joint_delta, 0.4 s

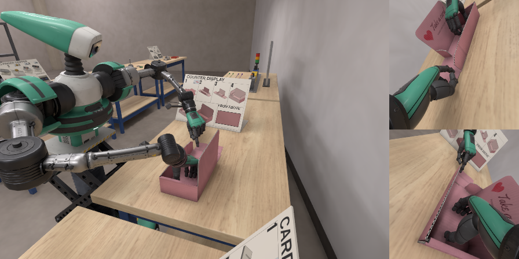R joints 86 42 -85 84 109 -60 -51, 537 -87 17, 1 0 -100, 9 100 1, 57, tips 15 11 124, 21 83 125, 4 83 125, -13 84 122, -28 85 109. L joints 116 74 -123 118 86 -34 -4, 478 215 22, 8 1 -100, -68 73 -5, 0, tips 33 -78 95, 29 -110 121, 5 -40 63, -10 -37 58, -22 -37 55. Torso joints 228. Base. Camera 771 -630 497, -30 85 -43, 95 32 -1

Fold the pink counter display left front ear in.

R492497499491502503487485t496507500i500499500m501501500r500500500 L482547519544556499330500t500500500i500500500m500500500r500500500l500500500 T496 B500500500
